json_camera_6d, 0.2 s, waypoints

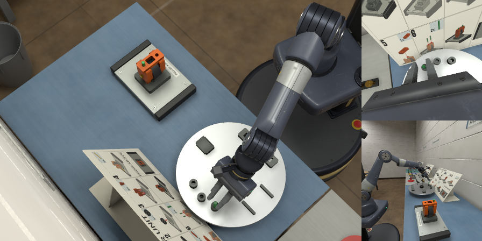R 95 215 1433, -44 69 58, -66 -68 31, 24. Base. Camera 1482, -2 -40 -92
{"arm": {"position": [0.095, 0.215, 1.433], "rotation": [-0.610, 0.251, -0.752, -0.662, -0.683, 0.309], "gripper": 0.024}, "base": [0.000, 0.000, 0.000]}

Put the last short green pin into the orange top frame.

{"arm": {"position": [0.096, 0.220, 1.443], "rotation": [-0.610, 0.251, -0.752, -0.662, -0.683, 0.309], "gripper": 0.024}, "base": [0.000, 0.000, 0.000]}
